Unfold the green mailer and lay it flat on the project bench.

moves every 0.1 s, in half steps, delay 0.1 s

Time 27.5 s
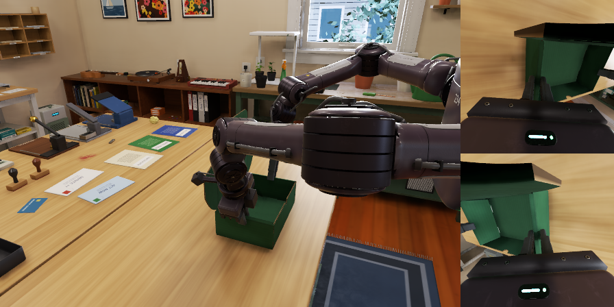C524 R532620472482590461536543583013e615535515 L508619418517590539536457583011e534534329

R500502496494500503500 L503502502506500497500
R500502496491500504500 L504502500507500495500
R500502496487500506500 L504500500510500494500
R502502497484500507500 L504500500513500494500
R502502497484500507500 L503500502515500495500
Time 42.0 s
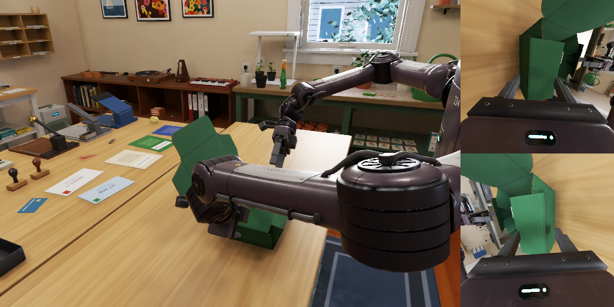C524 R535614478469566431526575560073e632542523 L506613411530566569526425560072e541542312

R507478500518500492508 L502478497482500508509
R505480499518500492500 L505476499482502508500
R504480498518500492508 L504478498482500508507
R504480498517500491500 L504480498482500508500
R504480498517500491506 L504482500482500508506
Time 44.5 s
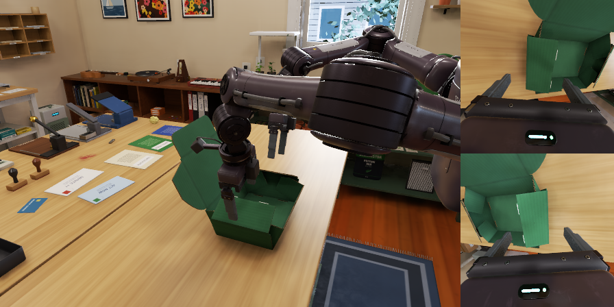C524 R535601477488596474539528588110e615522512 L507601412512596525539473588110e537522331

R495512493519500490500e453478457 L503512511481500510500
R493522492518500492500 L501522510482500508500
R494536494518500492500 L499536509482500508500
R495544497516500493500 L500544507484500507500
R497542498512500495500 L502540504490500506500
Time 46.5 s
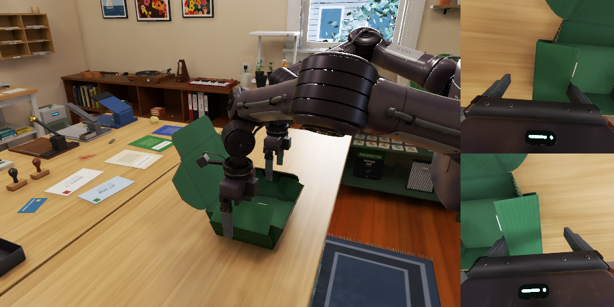C524 R535617480499600500540501591110e603523503 L504616410500600500540500591110e535523346

R512504528 L491504472
R515502527 L489504471
R515504527 L487504470
R515506530 L487504470
R515508530 L489506471e503494488
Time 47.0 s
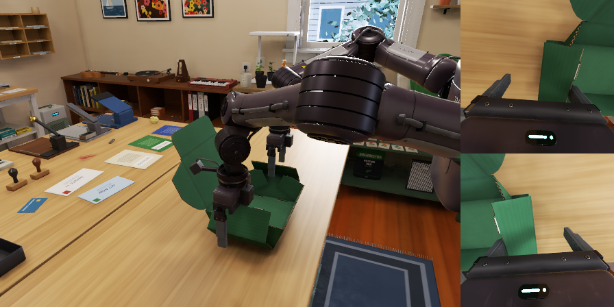C524 R538618488499600500540501591110e607523506 L501617402500600500540500591110e535524341

R516508532 L488510468
R515512534 L487514467
R515516534 L485516466
R516516532 L488516465
R516516532 L489516466
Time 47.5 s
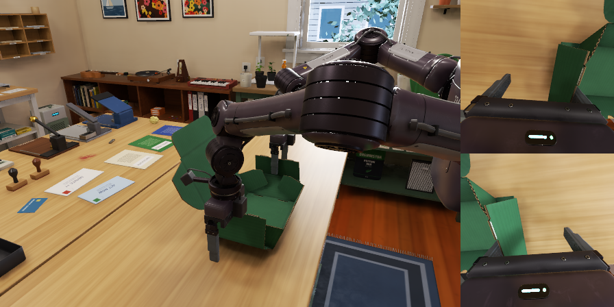C524 R542620497499600500540501591110e611524510 L497619394500600500540500591110e535525335

R516518532 L489518466
R517520531e508516509 L487518470
R516520528 L487518470
R516518528 L490518469
R515514530 L490518469
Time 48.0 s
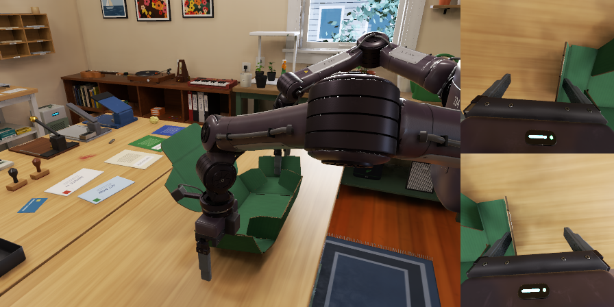C524 R546625505499600499540501591110e615528513 L493624385500600500540500591110e536527331

R515512527 L489514471e500514488
R514512524 L490512473
R511514520 L493514475
R511516518 L493514480
R512516516e501514503 L495514481
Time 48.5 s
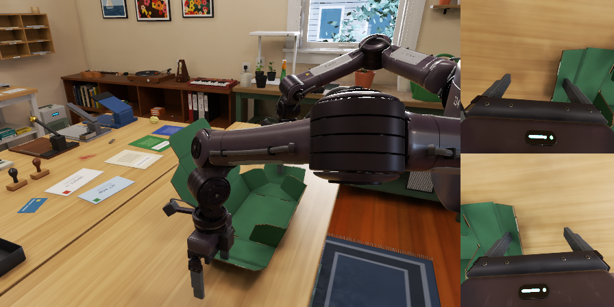C524 R549628512499600500540501591110e618529516 L490628378500600500540500591110e536531327

R511516513 L496516484
R507516511e500516504 L496516486
R506516510 L497516489
R506518510 L499516490
R505514507 L501514491e498512499
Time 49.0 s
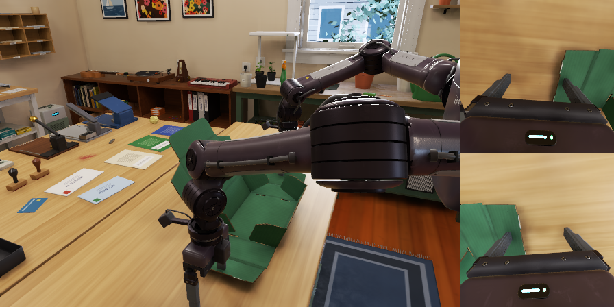C524 R551633516499600499541501591110e620533517 L488632374500600500540500591110e536532325

L500506496
hold
hold
R502502497505500499496 L503500502496500502496
R501502494509500496484 L505500507494500503484
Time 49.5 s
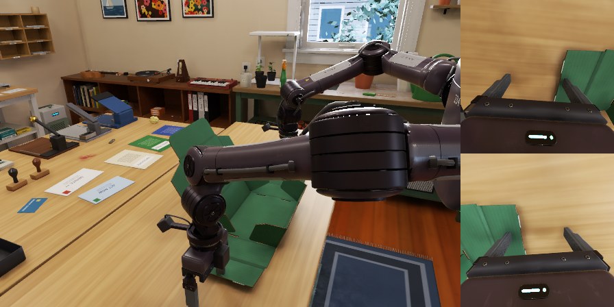C524 R551634517499600500541501591110e620534517 L488633373500600500540500592110e536534325

R497502489510500494500 L507502511491500504500
R495502485512500495468 L508502514487500506468
R494502483515500495500 L510502515484500507500
R494502483516500493465 L511502518484500507472
R495502481516500493500 L511504518485500505500
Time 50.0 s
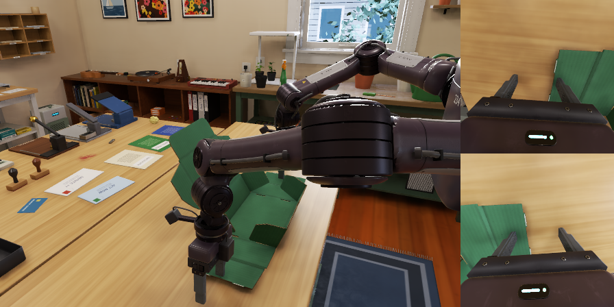C524 R550634514504599510540489591081e614533514 L489633376495599489540511591077e534533331

R495502481515500495476 L509504517487500506478
R493502480509500496500 L511502518490500506500
R495504481507500495479 L511502518491500504479
R493506480 L511504518
R492506482502500501482 L509506517500500500482
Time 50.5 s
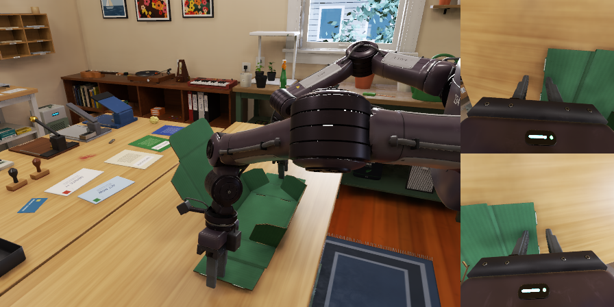C524 R548634510509597521540478589035e605534508 L491634381491597479539523589035e533533341

R493506480499500502500 L511506518
R493508480496500502489 L512504519503500499489
R492506477491500504500 L513504521508500498500
R492502477488500505500 L511504520512500495500
R492502474488498505500 L511504520513500494500e502496497
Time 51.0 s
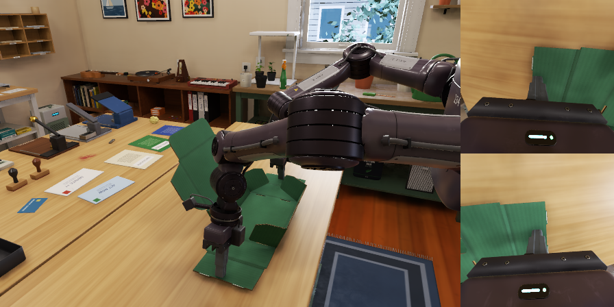C524 R545636504508598519540480589000e603535507 L494635387491598480539521590000e532534343

R491502476487498506500e503498502 L511504520513500494500
R490502473487500506500 L513502526513500494500
R490500473487502506500 L515502527513500494500
R492502474488500505500 L514502524512500495500
R491502476490500506500 L511502520511500497500
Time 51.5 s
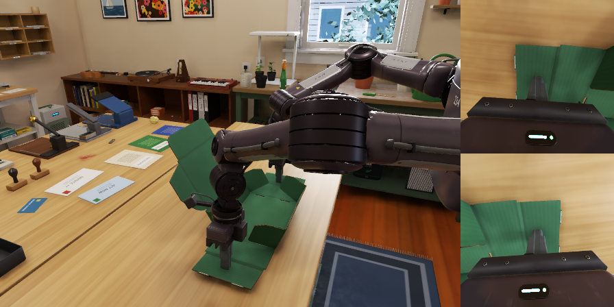C524 R542636497503600507541492591000e605535508 L497635393497600492540508591000e533535341

R494502483493500505500 L507502516509500496500
R498502487494500503500 L506504510506500497500
R500506493 L505504507
R500506496 L504504505
hold
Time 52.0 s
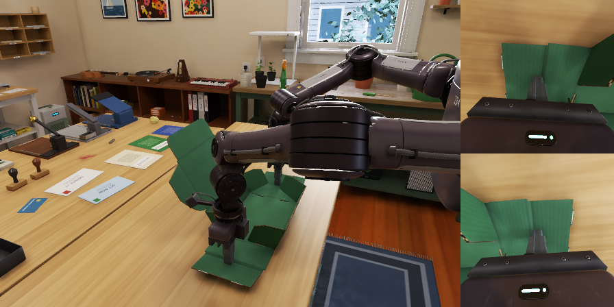C524 R540636493500600501541500591000e606537509 L499635397500600499540501592000e533536339

L503504499
hold
hold
R500508496 L503506499
R499514495 L503512502
R500520493 L503518502
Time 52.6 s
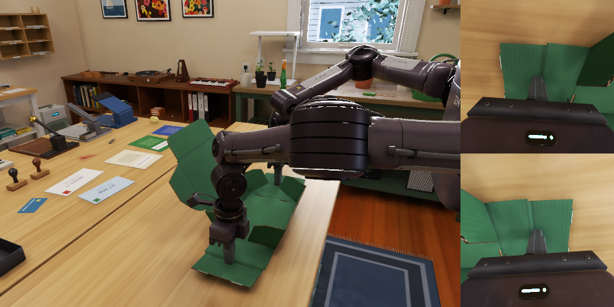C524 R540636493500600501541499591000e606537509 L499636398500600499540501592000e532536339

R498524492 L504522505
R498526492 L504526505501502498500
R498528492 L504528505
R498530492 L504528505
hold
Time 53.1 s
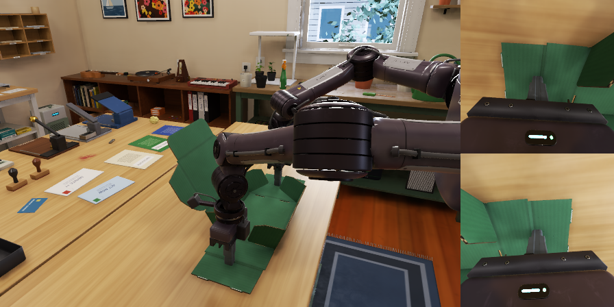C524 R540636493499600501541499591000e605537509 L499636398499600499540501592000e532537341

R498528492 L504528505
hold
hold
hold
L504530505
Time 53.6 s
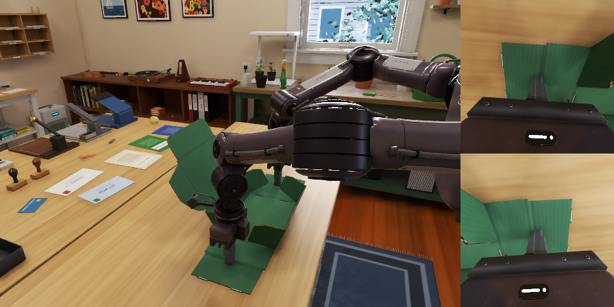C524 R540636493499600501541499591000e605538508 L499636398499600499540501592000e532537341

hold
hold
L504528505
hold
hold
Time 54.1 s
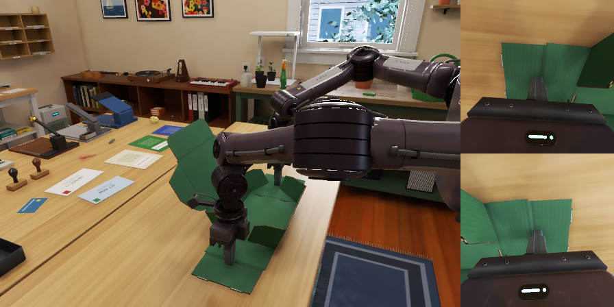C524 R540636493500600501541499591000e605538508 L499636398499600499540501591000e532537341

hold
R497530489 L504530505
L505532507
R496532486 L505534507503500499500
R496534486 L506534510
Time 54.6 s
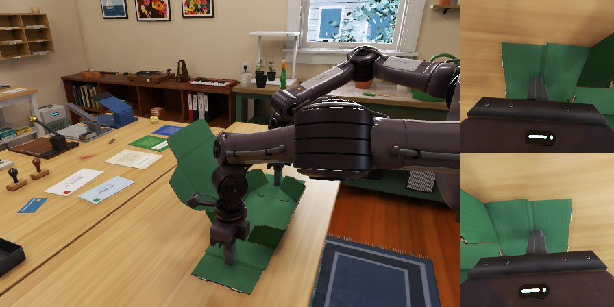C524 R540636493499600502541499591000e605538508 L499636398499600499540502592000e532537341

R496534484 L507534511
R496536484
R494536483 L508536514
R493536480
R493536480495498501500 L509536517
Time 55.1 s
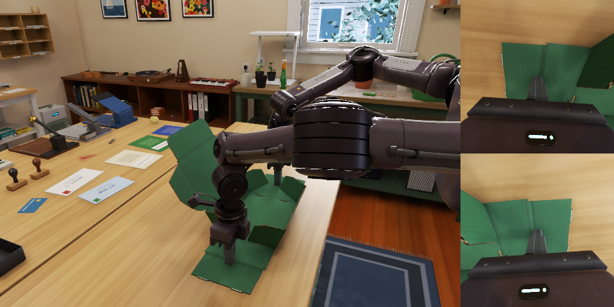C524 R540636493500600503541498591000e604538508 L499636398499600498540503592000e532537342

R493538480 L509538517
hold
R492538477
L509540517
R492540477
hold
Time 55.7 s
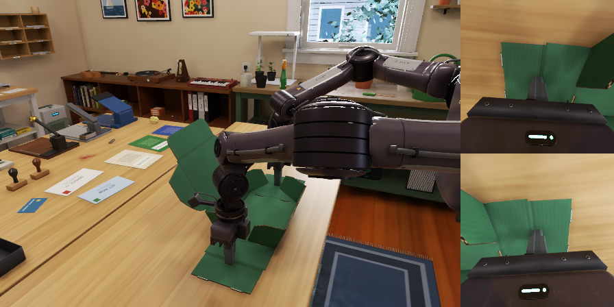C524 R540636493500600503541497591000e604538508 L499636398498600497540503592000e532537342

hold
hold
R495538481 L506538513
R496534484 L506534510
R497530489 L504530505
R500526493 L503528502
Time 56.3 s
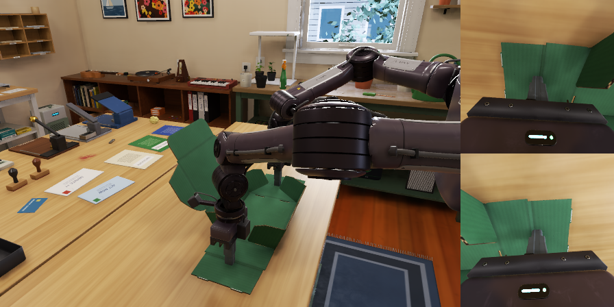C524 R540636493500600502541498591000e604538508 L499636398499600498540502592000e532537342

R501522494 L503522499
R500516496 L501516498
R500508496 L502510497
R501500494 L501500498
R501492491 L503490499
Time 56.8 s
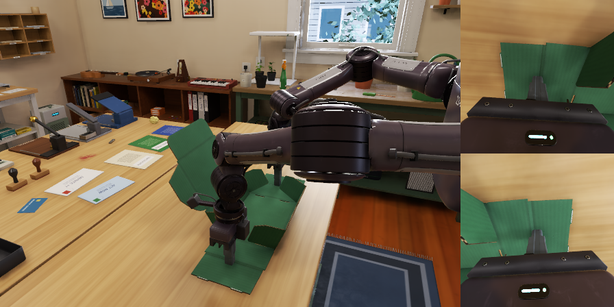C524 R540636493500600500541500591000e605538509 L499636398500600499540501592000e532537340

R499482490 L505482503
R502480492 L508478502
R503482495 L508480502
R502488497 L505488503
R499492497 L501494503
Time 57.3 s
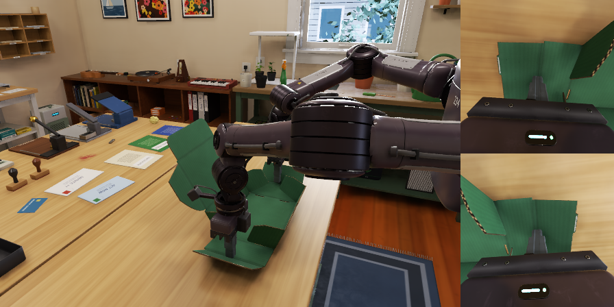C524 R539632491499600500540500592000e606536509 L500632399500600500540500591000e533535338

hold
hold
hold
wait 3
L503504499
hold
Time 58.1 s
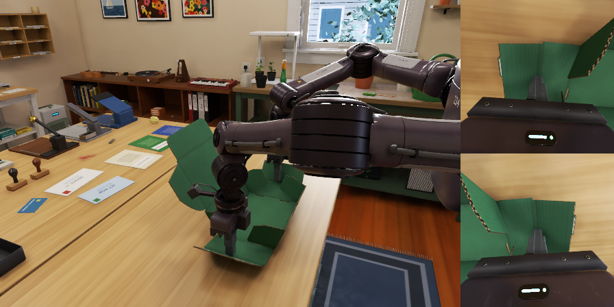C524 R539630491500600500540500592000e606535509 L499630399500600500540500591000e533534339

hold
hold
R503492499497500501500 L501492498503500499500
R504480500494500503500 L501480498506500497500
R506472501493500505500 L502472497506500497500
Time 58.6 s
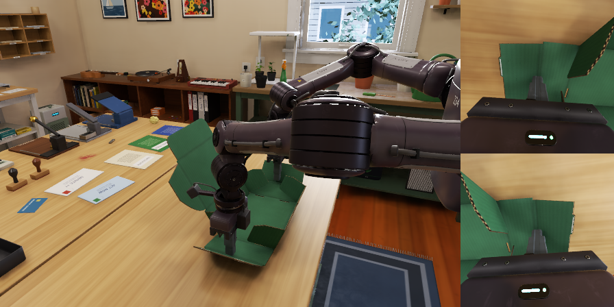C524 R539630491500600499540501591000e607535510 L499630399500600500540499591000e533534338

R508472502493500505500 L504470498508500498500
R507468504489500503500 L502468497512500495500
R506466506486500504514e524484511 L499466495513500494514e507484476
R507464508484500507507 L499464490516500493507
R507464508482500508509 L499462490518500492509
